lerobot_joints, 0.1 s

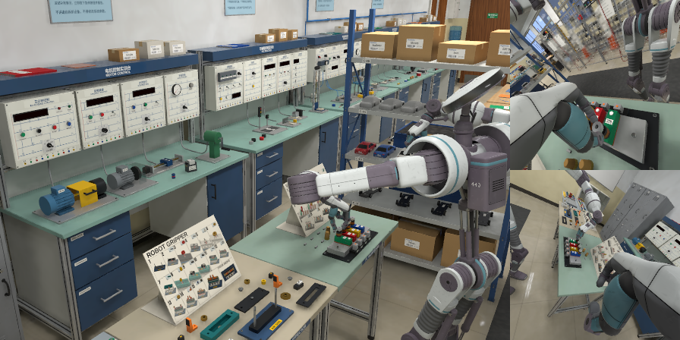R joints 108 74 -96 97 125 -72 -62, 597 -401 384, 0 0 -100, 17 99 0, 22, tips 24 29 133, 25 88 135, 9 54 92. L joints 80 61 -95 108 113 -58 -78, 493 210 119, 0 -3 -100, 35 94 -3, 11, tips 22 -36 153, 24 -79 155, 9 -56 79. Torso joints 558. Base. Camera -1105 1653 1169, 81 -49 -34, -52 -86 0
{"right_j1.pos": 108.0, "right_j2.pos": 73.9, "right_j3.pos": -96.4, "right_j4.pos": 97.3, "right_j5.pos": 124.8, "right_j6.pos": -71.9, "right_j7.pos": -61.7, "right_grip.pos": 18, "right_thumb_x.pos": 24.5, "right_thumb_y.pos": 29.1, "right_thumb_z.pos": 132.9, "right_index_x.pos": 25.1, "right_index_y.pos": 87.6, "right_index_z.pos": 134.6, "right_middle_x.pos": 8.7, "right_middle_y.pos": 54.5, "right_middle_z.pos": 92.5, "left_j1.pos": 80.3, "left_j2.pos": 61.2, "left_j3.pos": -95.3, "left_j4.pos": 108.1, "left_j5.pos": 113.4, "left_j6.pos": -57.8, "left_j7.pos": -78.2, "left_grip.pos": 9, "left_thumb_x.pos": 22.3, "left_thumb_y.pos": -35.9, "left_thumb_z.pos": 153.5, "left_index_x.pos": 23.9, "left_index_y.pos": -79.3, "left_index_z.pos": 155.0, "left_middle_x.pos": 8.8, "left_middle_y.pos": -55.7, "left_middle_z.pos": 78.8, "t1.pos": 558.0, "forward.pos": 0.0, "left.pos": 0.0, "turn_left.pos": 0.0}

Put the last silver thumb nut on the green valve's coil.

{"right_j1.pos": 108.0, "right_j2.pos": 73.9, "right_j3.pos": -96.4, "right_j4.pos": 97.3, "right_j5.pos": 124.8, "right_j6.pos": -71.9, "right_j7.pos": -61.7, "right_grip.pos": 18, "right_thumb_x.pos": 24.5, "right_thumb_y.pos": 29.0, "right_thumb_z.pos": 132.8, "right_index_x.pos": 25.0, "right_index_y.pos": 87.6, "right_index_z.pos": 134.5, "right_middle_x.pos": 8.7, "right_middle_y.pos": 53.8, "right_middle_z.pos": 92.2, "left_j1.pos": 80.2, "left_j2.pos": 61.1, "left_j3.pos": -95.3, "left_j4.pos": 108.1, "left_j5.pos": 113.5, "left_j6.pos": -57.8, "left_j7.pos": -78.3, "left_grip.pos": 13, "left_thumb_x.pos": 22.3, "left_thumb_y.pos": -31.6, "left_thumb_z.pos": 153.4, "left_index_x.pos": 22.9, "left_index_y.pos": -83.5, "left_index_z.pos": 155.0, "left_middle_x.pos": 8.8, "left_middle_y.pos": -55.9, "left_middle_z.pos": 78.8, "t1.pos": 558.0, "forward.pos": 0.1, "left.pos": 0.0, "turn_left.pos": 0.0}
